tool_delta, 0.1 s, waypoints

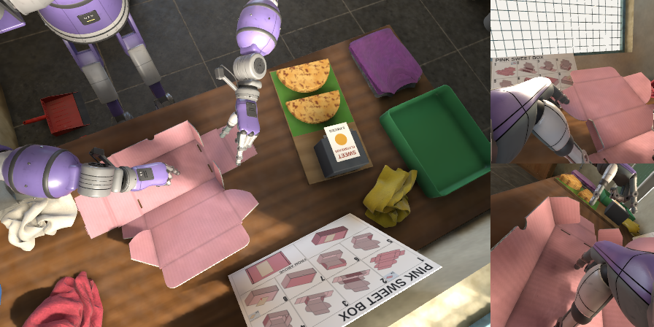R -189 830 182, 2 100 0, 94 -2 33, 71, tips 15 -13 122, 15 101 125, 6 44 74, -10 40 66. L 21 729 252, -37 74 -55, -38 42 82, 71, tips 15 12 123, 15 -106 124, 6 -44 74, -10 -40 66. Base. Camera 843, 8 96 27, 100 -8 0

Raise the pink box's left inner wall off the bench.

R499500501500500500490t501507502i501490502m500500500r500500500 L499498501499500500499t500500500i500500500m500500501r500500501 B500500500
